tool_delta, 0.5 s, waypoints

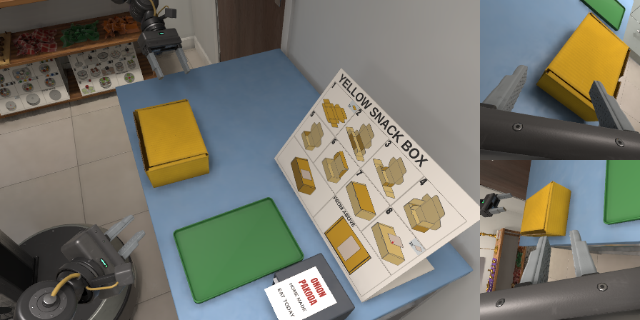R -205 570 304, 29 42 86, 51 69 -51, 26. L -193 582 816, 41 59 -70, -73 -24 -64, 80. Base. Camera 1528, 0 77 64, 100 0 0

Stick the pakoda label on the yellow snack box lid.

R580615452513516543500 L544543558546447481500 B500500500
